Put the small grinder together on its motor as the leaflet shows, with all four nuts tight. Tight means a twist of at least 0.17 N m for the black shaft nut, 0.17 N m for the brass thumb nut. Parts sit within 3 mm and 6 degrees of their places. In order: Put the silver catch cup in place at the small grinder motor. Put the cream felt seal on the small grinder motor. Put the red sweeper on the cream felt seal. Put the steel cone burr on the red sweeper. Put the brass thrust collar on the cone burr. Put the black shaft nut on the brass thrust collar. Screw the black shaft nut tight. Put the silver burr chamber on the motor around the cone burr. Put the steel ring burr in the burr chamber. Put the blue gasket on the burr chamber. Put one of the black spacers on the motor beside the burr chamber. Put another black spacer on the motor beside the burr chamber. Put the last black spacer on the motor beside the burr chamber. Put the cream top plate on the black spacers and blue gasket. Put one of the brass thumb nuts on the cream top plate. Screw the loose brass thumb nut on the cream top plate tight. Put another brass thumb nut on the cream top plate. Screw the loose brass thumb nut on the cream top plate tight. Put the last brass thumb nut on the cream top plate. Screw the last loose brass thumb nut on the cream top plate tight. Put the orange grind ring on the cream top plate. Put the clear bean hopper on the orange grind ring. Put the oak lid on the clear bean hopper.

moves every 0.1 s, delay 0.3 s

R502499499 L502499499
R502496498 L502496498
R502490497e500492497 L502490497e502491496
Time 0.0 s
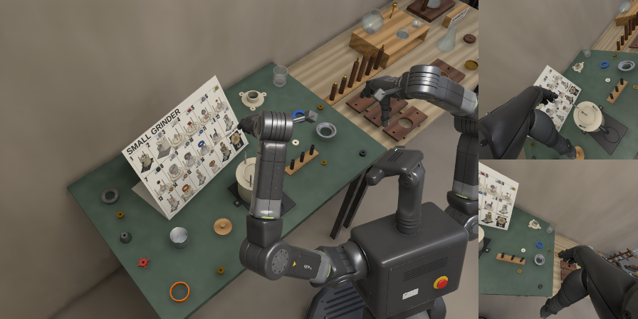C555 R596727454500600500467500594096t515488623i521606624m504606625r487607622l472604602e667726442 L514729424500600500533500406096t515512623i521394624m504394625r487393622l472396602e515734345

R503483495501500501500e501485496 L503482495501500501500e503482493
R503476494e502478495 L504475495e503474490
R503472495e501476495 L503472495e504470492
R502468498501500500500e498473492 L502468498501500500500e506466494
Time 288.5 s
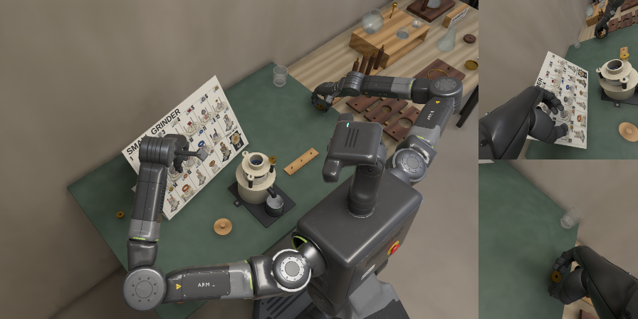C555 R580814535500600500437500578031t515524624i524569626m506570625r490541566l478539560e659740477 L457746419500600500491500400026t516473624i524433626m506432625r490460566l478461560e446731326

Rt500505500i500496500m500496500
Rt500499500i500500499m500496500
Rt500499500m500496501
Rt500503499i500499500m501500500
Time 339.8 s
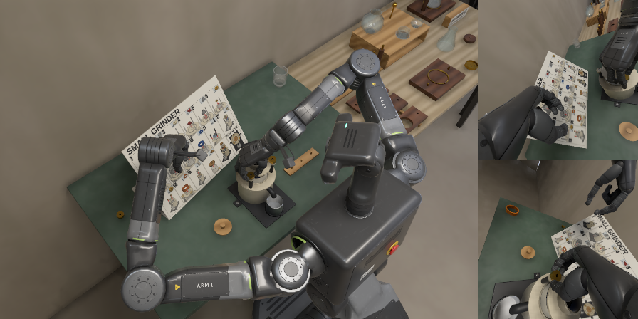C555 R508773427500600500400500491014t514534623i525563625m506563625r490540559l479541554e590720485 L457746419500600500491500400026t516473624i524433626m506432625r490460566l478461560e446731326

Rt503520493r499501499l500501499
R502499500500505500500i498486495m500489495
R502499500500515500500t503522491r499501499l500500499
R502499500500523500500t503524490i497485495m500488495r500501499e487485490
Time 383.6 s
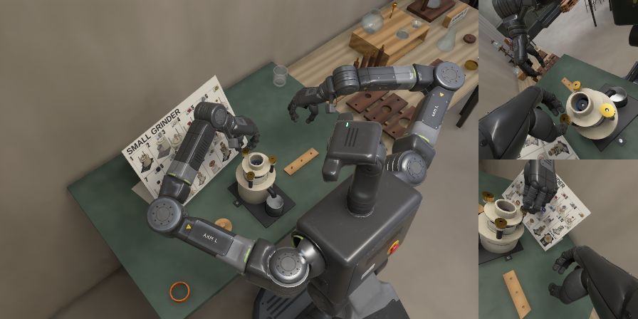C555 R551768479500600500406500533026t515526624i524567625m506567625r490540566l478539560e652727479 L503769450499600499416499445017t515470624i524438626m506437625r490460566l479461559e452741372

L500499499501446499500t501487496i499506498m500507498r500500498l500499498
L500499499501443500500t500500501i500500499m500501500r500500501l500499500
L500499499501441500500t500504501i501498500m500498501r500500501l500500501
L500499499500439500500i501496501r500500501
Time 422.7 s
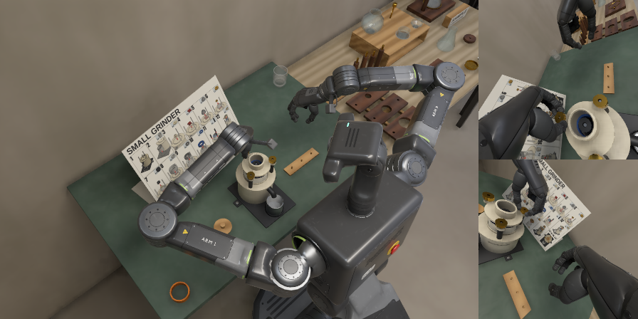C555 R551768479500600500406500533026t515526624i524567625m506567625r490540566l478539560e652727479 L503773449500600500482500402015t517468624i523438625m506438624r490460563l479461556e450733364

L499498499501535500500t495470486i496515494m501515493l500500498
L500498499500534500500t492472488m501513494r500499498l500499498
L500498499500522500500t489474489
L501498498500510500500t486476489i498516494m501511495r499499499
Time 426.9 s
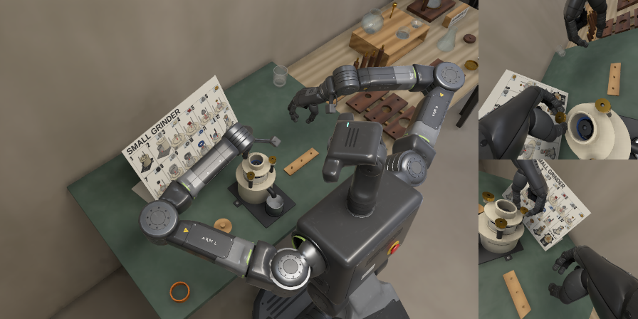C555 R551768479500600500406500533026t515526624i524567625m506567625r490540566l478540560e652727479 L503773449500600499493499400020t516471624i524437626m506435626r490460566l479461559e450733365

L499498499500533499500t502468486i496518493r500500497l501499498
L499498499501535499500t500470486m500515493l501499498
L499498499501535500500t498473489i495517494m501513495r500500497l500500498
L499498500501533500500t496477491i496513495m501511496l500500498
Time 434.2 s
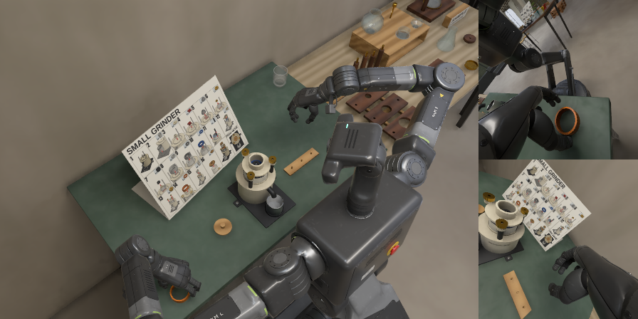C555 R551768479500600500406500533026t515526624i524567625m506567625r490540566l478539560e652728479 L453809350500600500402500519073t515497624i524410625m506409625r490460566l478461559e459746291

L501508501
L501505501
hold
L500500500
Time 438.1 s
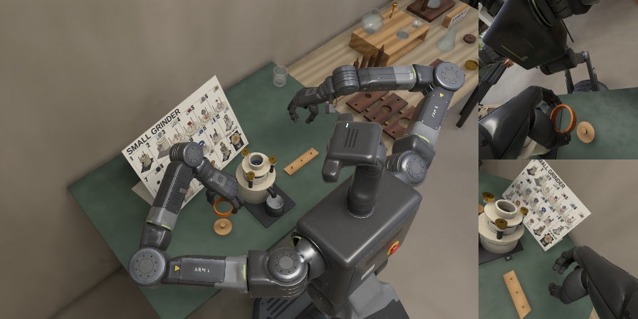C555 R551768479500600500406500533026t515526624i524567625m506567625r490540566l478539560e652727479 L488775404500600499405500531053t515489624i524421625m506421625r490457556l478458551e445747346

L530480545501503500500e522483552
L530484545501503500500e526484551
L530488543500503500500e528487547
L522501532
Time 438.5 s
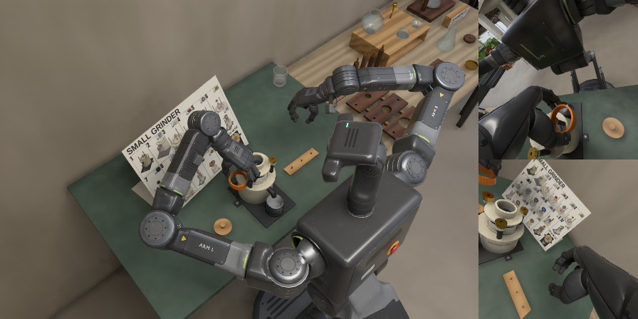C555 R551768479500600500406500533026t515526624i524567625m506567625r490540566l478540560e652728479 L500764421500600499406500534053t515489624i524421625m506421625r490457556l478458551e451742368

L513513519501501500500
L504514507
L500508501
hold
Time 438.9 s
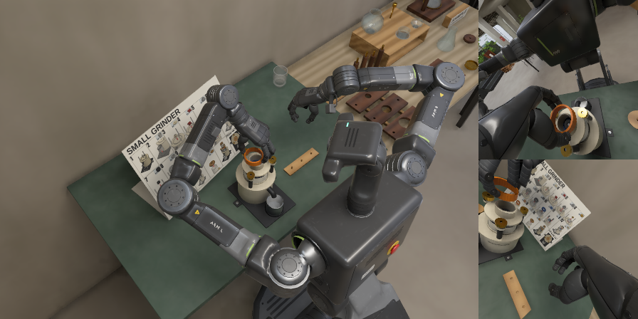C555 R551768479500600500406500534026t515526624i524567625m506567625r490540566l478540560e652728479 L511761438500600499408500538053t515489624i524421625m506421625r490457556l478458551e461737386

L500500498
hold
hold
hold
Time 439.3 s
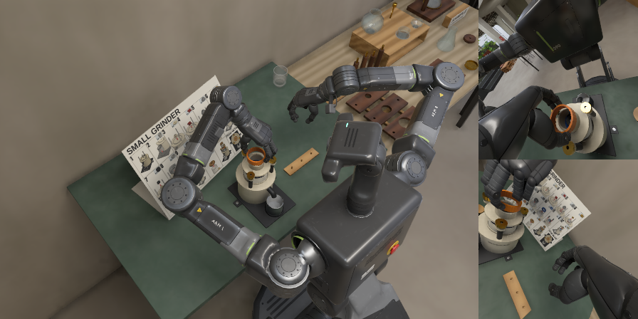C555 R551768479500600500406500533026t515526624i524567625m506567625r490540566l478540560e652728479 L512765440500600500408500538053t515489624i524421625m506421625r490457556l478458551e461739387

hold
hold
L500499498
L499499497
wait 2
L500499498
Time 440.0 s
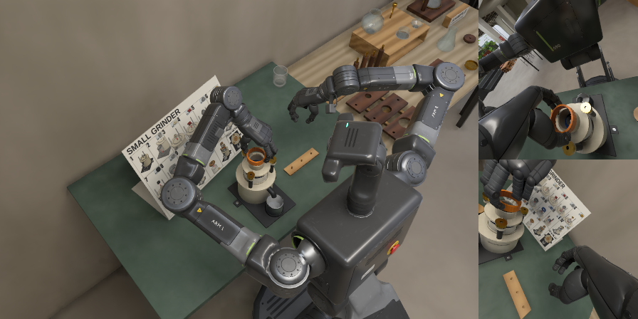C555 R551768479500600500406500533026t515526624i524567625m506567625r490540566l478539560e652728479 L512765440500600500408500538053t515489624i524421625m506421625r490457556l478458551e461739387

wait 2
L501500498
L502502498
L501504498
L500506499
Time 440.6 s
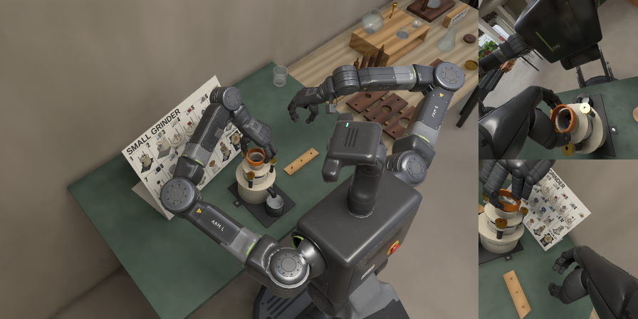C555 R551768479500600500406500533026t515526624i524567625m506567625r490540566l478540560e652728479 L512765440500600500408500538053t515489624i524421625m506421625r490457556l478458551e461740386

L500509499
L500513499
L500514498
L500511498
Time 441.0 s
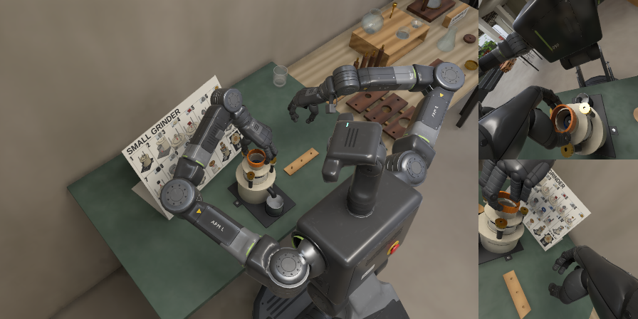C555 R551768479500600500406500533026t515526624i524567625m506567625r490540566l478540560e652728479 L512766439500600500408500538053t515489624i524421625m506421625r490457556l478458551e461741386

L500506498
hold
L500500499
hold
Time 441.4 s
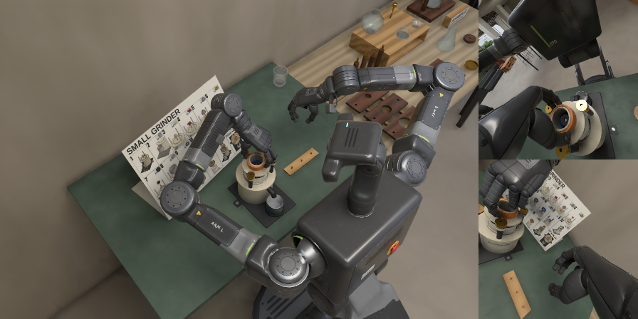C555 R551768479500600500406500533026t515526624i524567625m506567625r490540566l478540560e652728479 L512772440500600500408500538053t514489624i524421625m506421625r490457556l478458551e461744386

hold
R498502514500505500500t500494500i500506500m500506500 Lt500493500i500504500m500503500
R496505531500510500500t500488500i500512500m500512500e496498502 L500499498t500499500i500501500m500501500
R494508546500515499500t500484500i500516500m500516500e493496504 Lt500501500i500499500m500499500
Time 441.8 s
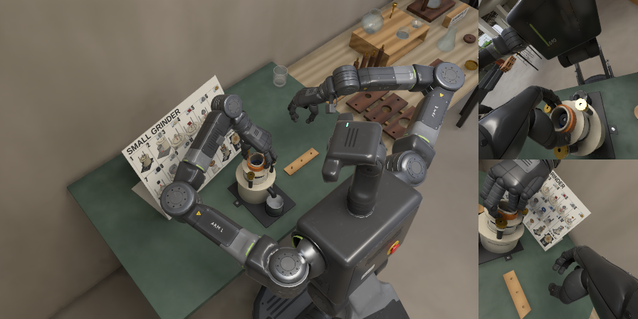C555 R551768479500600500406500533026t515526624i524567625m506567625r490540566l478540560e652728479 L512772440500600500408500538053t514489624i524421625m506421625r490457556l478458551e461744386

R493509554501517500500t500482500i500518500m500517500 L499498498500499500500t500501500i500498500m500498500
R493510557501518500500t500487500m500513500 L498488497500497500500t500502500i500497500m500497500
R494511558501519500500 L495478495500494500500t500502500i500497500m500497500e496486494
R494510557501519500500 L490476492500488500500t501505500i500494500m500494500r500501502l500501502
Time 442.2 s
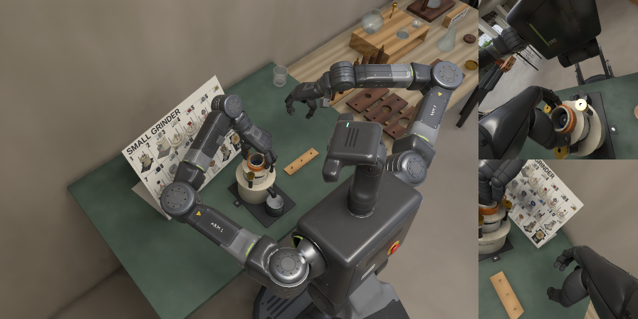C555 R550770489500600499410500544047t515516624i524578625m506578625r490540566l478540560e650727480 L512772439500600500408500538055t514490625i524420625m506421626r490457556l478458551e461744386

R493510558501519500500 L485482488500483500500t501502500r500502506l500501503
R492510558501518500500 L483489486500480500500i500497500r500501504
R492511558501518500500 L482493486500479500500r500503504l501501505
R493510559501519500500e468498509 L482495486500478500500r500502504l501501504
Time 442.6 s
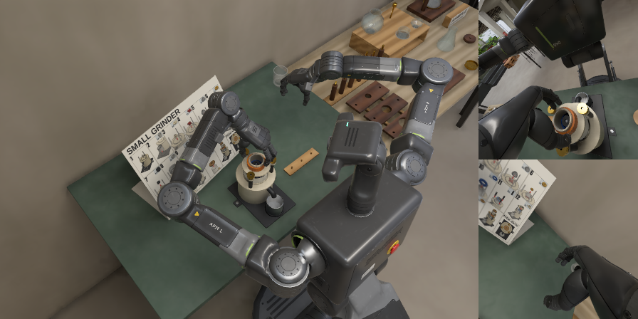C555 R548774510500600499422501562072t515504624i524590625m506591625r490540566l478540560e644726483 L511767439500600500406500533060t514492625i524417625m506418626r490457556l478458551e459740383

R494510558501519500500 L482497486500478500500l501501504
R494509558501519500500 L482499486501479500500
R493511558501519500500 L482501485501479500500r500500502e488499464
R492510557501519501500 L482501486500479500500l500500501
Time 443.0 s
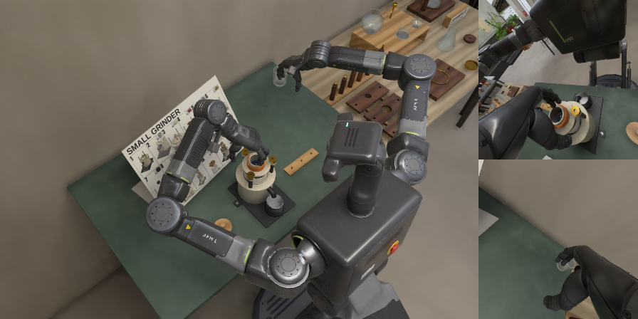C555 R545780536500600499442501581073t515503624i524590625m506591625r490540566l478540560e633726487 L504763434500600499400500503066t515494625i524413625m506413626r490460562l479460557e452740371

R493511553501517501500 L482501486500479500500r500499501
R495516539501513500500 L482501486500479500500r500499501
R497521521501507500500 L482502486500479500500
R499517508502503500500 L483502486500479500500
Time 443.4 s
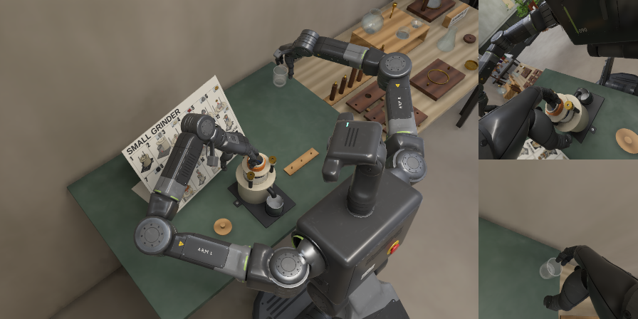C555 R542784558500600499463501593073t515503624i524590625m506591625r490540566l478540560e616728490 L497764429499600500403499474066t515494625i524413625m506413626r490461565l479461559e447739358

R500508502 L483502486500479500500
R500502499 L483501486501479500500
L483502486501479500500
L482502486500479500500e501498467
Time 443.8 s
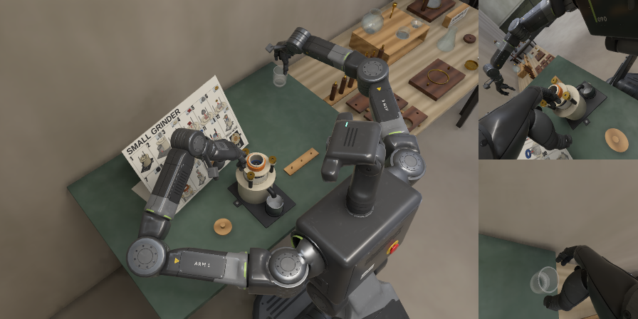C555 R541791570500600499475501597073t515503624i524590625m506591625r490540566l478540560e604734491 L489765424500600499415499448066t515494625i524413625m506413626r490460566l479461560e445740344

L482502486500478500500e503495470
L483501487500479500500
L484502487500479500500
L483502486500479500500
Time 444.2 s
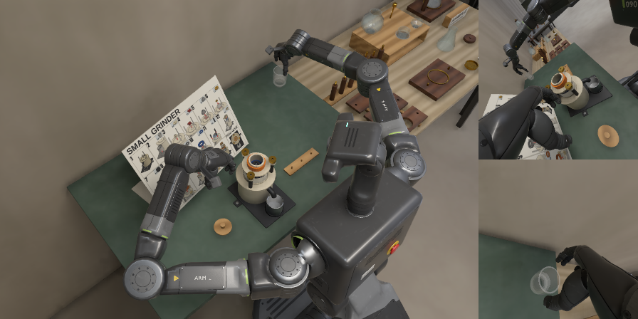C555 R541792570500600500475500597073t515503624i524590625m506591625r490540566l478540560e604734491 L484766419500600500430500428066t515494625i524413625m506413626r490460566l479461560e445740331

L482502486500479500500
L482502486500479500500
L483502487500479500500
L485501488500481501500
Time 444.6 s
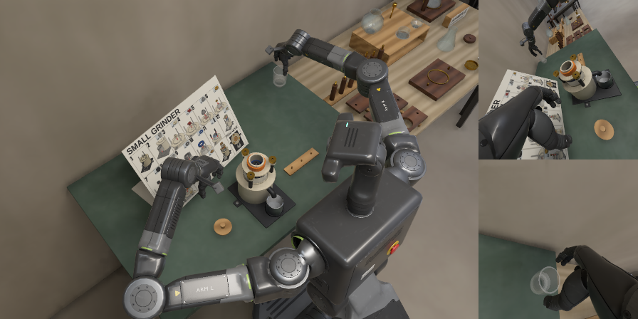C555 R541792570500600500475500597073t515503624i524590625m506591625r490540566l478540560e604734491 L477767414500600500454500411066t515494625i524413625m506413626r490460566l479461560e446739320

L488501490500484501500
L493500494500490500500
L497500497500496500500
L500499499
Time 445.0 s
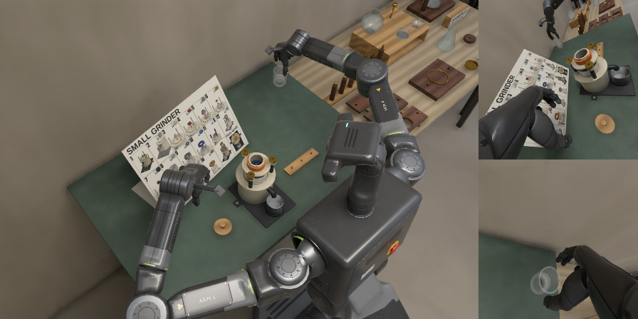C555 R541792570500600500475500597073t515503624i524590625m506591625r490540566l478540560e604734491 L469768409500600500484500401066t515494625i524413625m506413626r490460566l479461560e449739312

hold
hold
hold
hold
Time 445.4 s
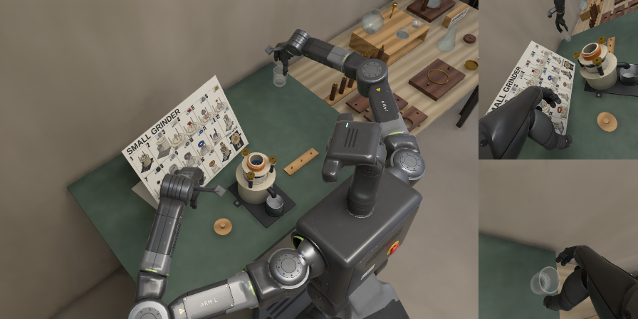C555 R541792570500600500475500597073t515503624i524590625m506591625r490540566l478540560e603734491 L467768407500600500492500400066t515494625i524413625m506413626r490460566l479461560e450740309

L502499500
L502499501
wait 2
L501499499
hold
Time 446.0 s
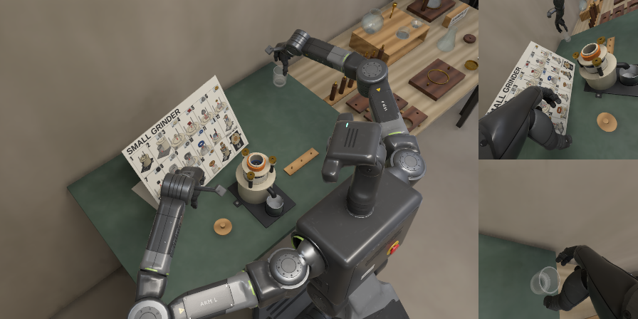C555 R541792570500600500475500597073t515503624i524590625m506591625r490540566l478540560e603734491 L467768408500600500492500400066t515494625i524413625m506413626r490460566l479461560e449740310

R501503500
R500510500
R500516499
R500518499
R501517499
R501513500
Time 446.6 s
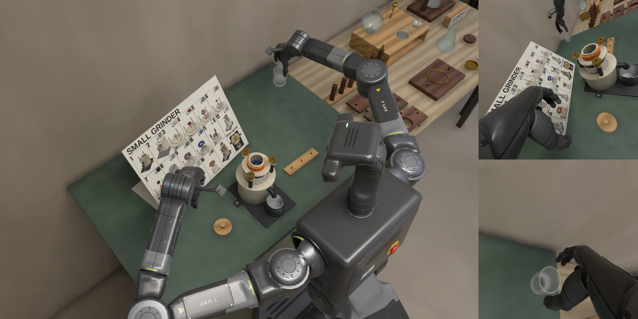C555 R541794570500600500475500597073t515503624i524590625m506591625r490540566l478540560e603735491 L467768408500600500492500400066t515494625i524413625m506413626r490460566l479461560e449740310

R501508499
R501503499
hold
hold
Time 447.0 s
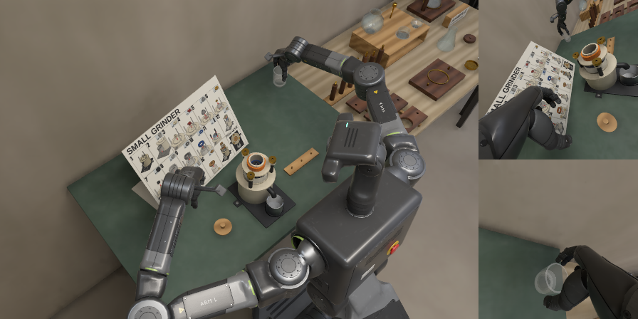C555 R541801570500600500475500597073t515503624i524590625m506591625r490540566l478540560e602739491 L467768408500600500492500400066t515494625i524413625m506413626r490460566l479461560e449740310

hold
Rt500507500i500493500m500495500
hold
Rt500507500i500494500m500495500
Rt500505500i500494500m500495500
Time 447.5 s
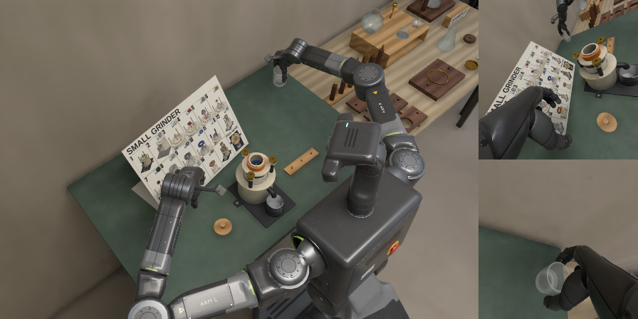C555 R541802570500600500475500597073t515503624i524590625m506591625r490540566l478540560e602739491 L467768408500600500492500400066t515494625i524413625m506413626r490460566l479461560e449740310

Rt500505500i500494500m500495500
Rm500495500
Rt500499500i500501500m500495500
Rm500495500
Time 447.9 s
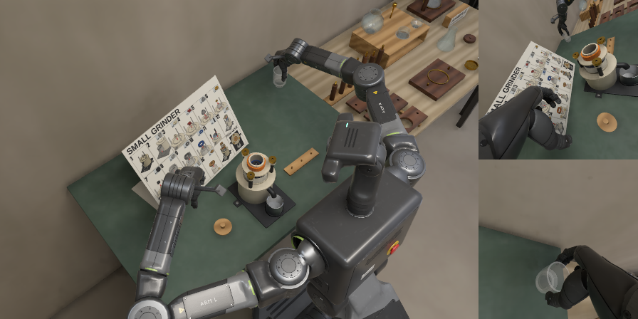C555 R541802570500600500475500597057t515511624i524582625m506584625r490540566l478540560e602739491 L467768408500600500492500400066t515494625i524413625m506413626r490460566l479461560e449740310

Rm500495500
Rt500506500i499497500m500499500
Rt500511499i499495500m500499499r500501498l501500498
Rt500515499i499493500m500497499r500500497
Rt500512499m500495499l501500497
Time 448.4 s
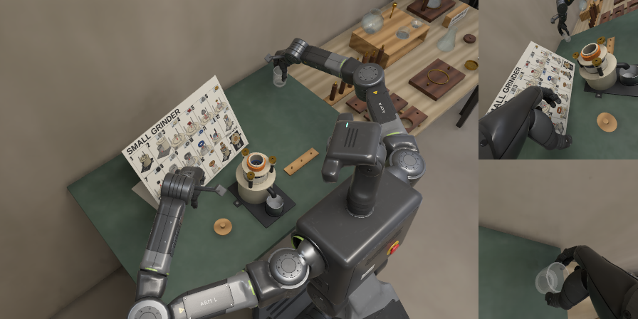C555 R541802570500600500475500597056t515509624i524582625m506578625r490540566l478540560e602739491 L467768408500600500492500400066t515494625i524413625m506413626r490460566l479461560e449740310

R500498499t501512500i500493500m500493499r500500497
R500491495t501512499r500500497l500500498
R498482488r500500497l500500498
R495476473
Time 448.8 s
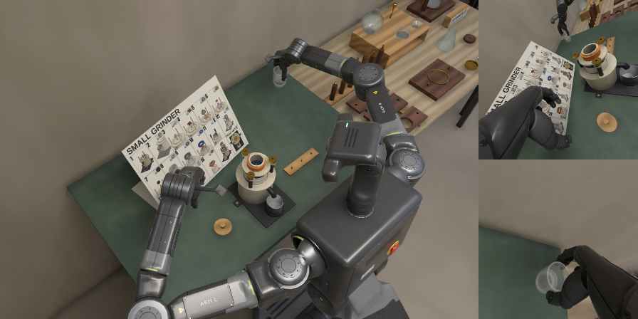C555 R541802570500600500475500597053t515513624i524581625m506580625r490540563l479540557e602739491 L467768408500600500492500400066t515494625i524413625m506413626r490460566l479461560e449740310

R492476458i499493499m500494499r500501497l500501498
R490477448e521476498
R490477445499500500500r500501497l500501498e517477497
R489477445e513478496
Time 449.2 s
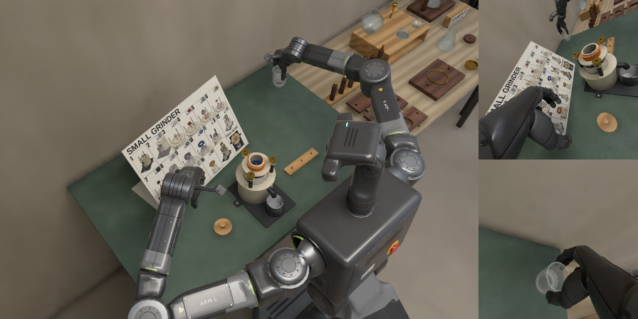C555 R539795563500600501475499597053t515512624i524580626m506579625r490540560l479540555e606735491 L467768408500600500492500400066t515494625i524413625m506413626r490460566l479461560e449740310

R489476445r500501498l500501498
R489476446
R489476446
R488476445t502513499r499501499
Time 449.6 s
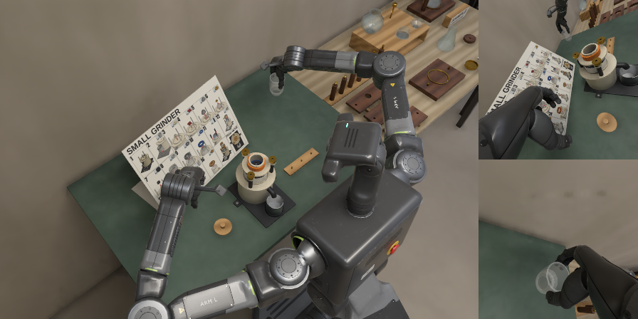C555 R535787543500600501475499597053t515512624i524580625m506579625r490541557l478541553e614726490 L467768408500600500492500400066t515494625i524413625m506413626r490460566l479461560e449740310

R488477445
R488477444
R489477445e487480493
R489476445
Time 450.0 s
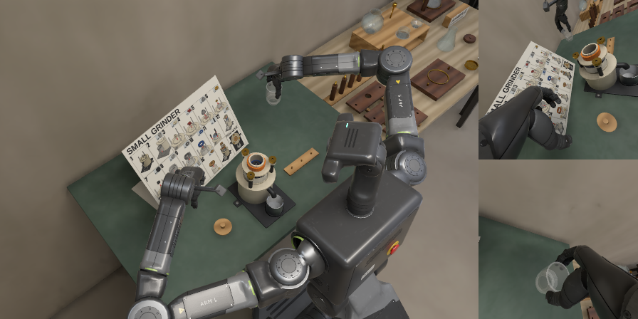C555 R530778522500600501475499597053t515512624i524580625m506579625r490542556l478542551e615719488 L467768408500600500492500400066t515494625i524413625m506413626r490460566l479461560e449740310

R489477446
R489476445
R489477445
R489477446
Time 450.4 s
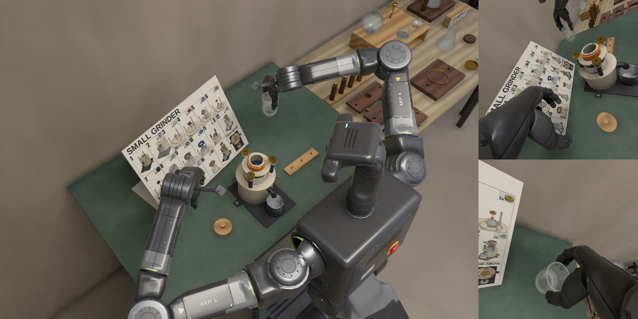C555 R526771503500600501475499597053t516512624i524580625m506579625r490542556l478542551e611712486 L467768408500600500492500400066t515494625i524413625m506413626r490460566l479461560e449740310

R489477446
R489476445e472475481
R490477446
R490477447
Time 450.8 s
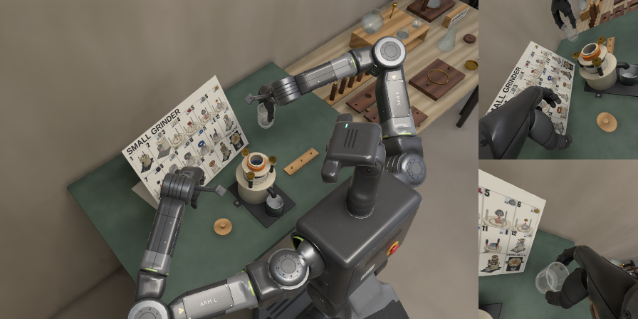C555 R521761480500600500475500597053t516512624i524580625m506579625r490542556l478542551e603705482 L467768408500600500492500400066t515494625i524413625m506413626r490460566l479461560e449740310

R490478447
R490480447t500513499m500495499r500501500
R490485448
R493499461
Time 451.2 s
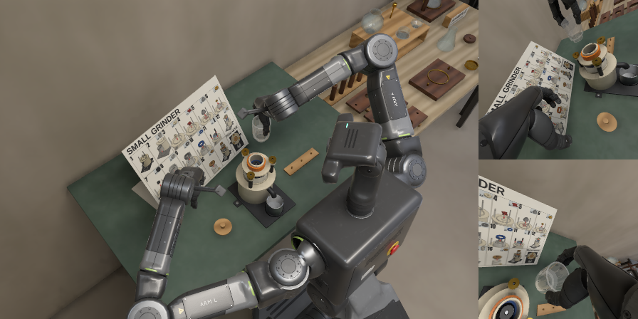C555 R516752459500600500475500597053t516512624i524580625m506579625r490542556l478542551e592695474 L467768407500600500492500400066t515494625i524413625m506413626r490460566l479461560e449739310

R497511476
R500513490e491501495
R501508498
hold
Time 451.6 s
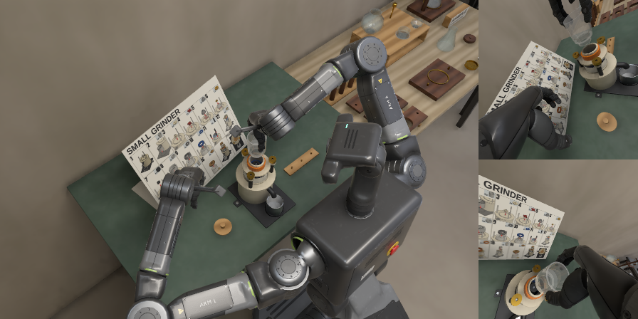C555 R512749441500600500475500597053t515512625i524580625m506579625r490543556l478542551e581690465 L467768407500600500492500400066t515494625i524413625m506413626r490460566l479461560e449739310

hold
R501499500
hold
hold
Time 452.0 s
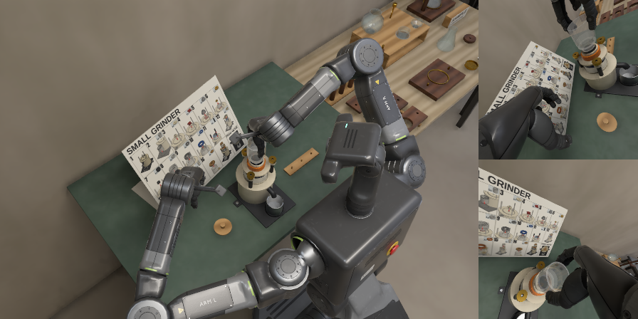C555 R512752439500600500475500597053t515512625i524580625m506579625r490543556l478542551e579690464 L467768408500600500492500400066t515494625i524413625m506413626r490460566l479461560e449740310

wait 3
R502499501
hold
hold
R502499500
hold
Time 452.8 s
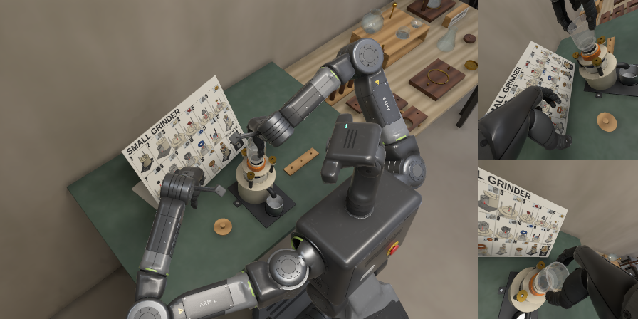C555 R512752440500600500475500597053t515512625i524580625m506579625r490543556l478542551e579690464 L467768408500600500492500400066t515494625i524413625m506413626r490460566l479461560e449740310

hold
R502500500
R503502500
R503505501500500501500
R502507501
R501508500
R501508499
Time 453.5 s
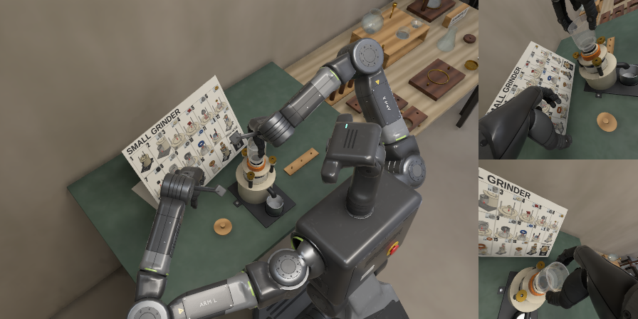C555 R512753440500600500475500597053t515512625i524580625m506579625r490543556l478542551e579690464 L467768408500600500492500400066t515494625i524413625m506413626r490460566l479461560e449740310

R501507499
R502507500
R502505500
hold
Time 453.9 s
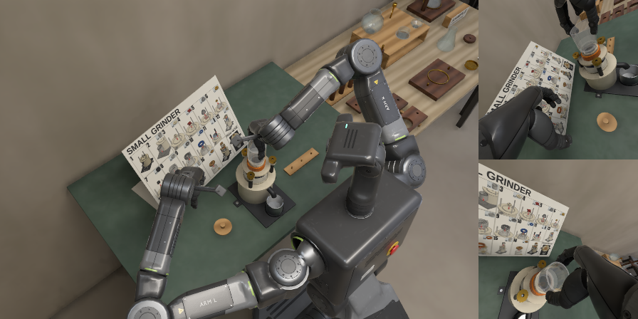C555 R512755440499600500475500597053t515512625i524580625m506579625r490543556l478542551e579692465 L467768408500600500492500400066t515494625i524413625m506413626r490460566l479461560e449740310

R501500500
hold
hold
Rt500507500i500497500m500498500 L507510498500504500500t500495500i500505500m500506500
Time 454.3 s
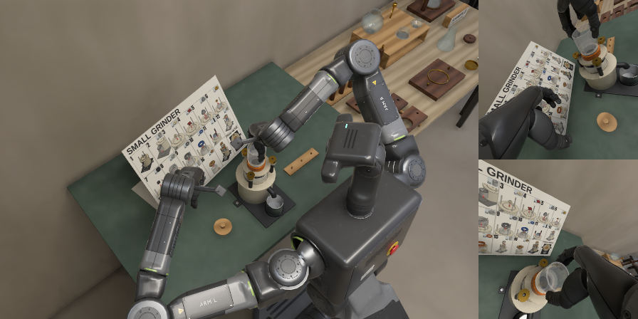C555 R512758440499600500475500597053t515512625i524580625m506579625r490543556l478542551e578693465 L467768408500600500492500400066t515494625i524413625m506413626r490460566l479461560e449740310

Rt501500500i500500501m500499500 L514522497500508500500t500489500i500511500m500511500
Rt500499500i500501500m500501500 L521534495500512500500t500489500i500512500m500512500
R502498500t500499500i500502500m500502500 L524539494500514500500t500489500i500512500m500513500
R502489500t500498500m500503500 L526543494500515500500t500490500i500505500m500506500e502508495
R503478502500499500500t500497500i500503500m500503500 L526543494500515500500t500492500i500506500m500506500
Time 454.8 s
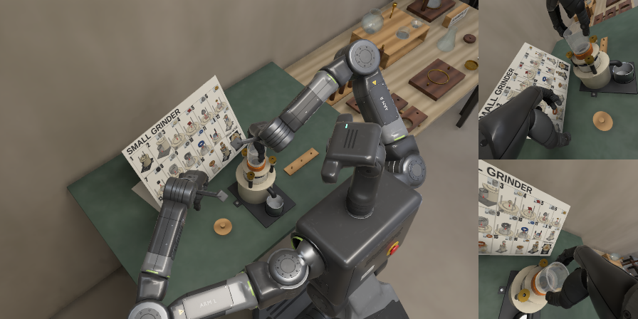C555 R512758440499600500475500597054t515511625i524581626m506579626r490543556l478542551e578693465 L470774407500600500485500401052t515487625i524420626m506421626r490460566l479461560e449741309

R509473508500497500500t500493500i500507500m500509500r500498503l501498502 L525541494500514500500t500497500i500504500
R517476517500493500500t500495500r500497504l500499503 L523539494500512500500t500498499i500503499m500503499
R528484527500489500500m500505500r500498506l501498506 L516534497500508500500t501487497i499507499m500507498r500500498l500500498
R536491535500486500500 L509528499500504500500t500499500i500501500m501500500r500501500l501500500
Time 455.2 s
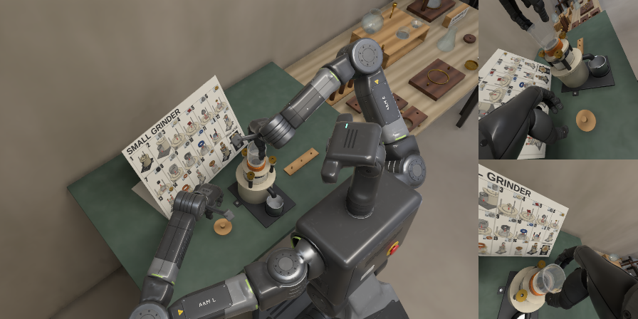C555 R513753440500600500474500597060t515508625i524583626m506583626r490543556l478542551e579691465 L479791404500600500466500406031t515476625i524430626m506431626r490460566l479461560e450744308

R539495539500485500500l500500503e563517527 L503518500r500500501
R540496540500485500500r500500502l500500502e567521523 L501509500r500500501l500500501
R540496539500485500500r500500502l500500502 Lm500499500
R540497539501484500500r500500502
